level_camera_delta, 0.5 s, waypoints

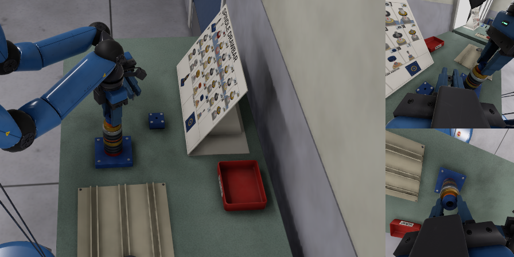R -154 1157 1164, 0 100 0, -59 0 81, 35. L -101 1157 1272, 54 34 -77, -82 0 -57, 14. Base. Camera 2175, 5 71 70, 100 -6 0

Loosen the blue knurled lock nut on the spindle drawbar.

R500496499500500500515 L499499499500500500486 B500500500
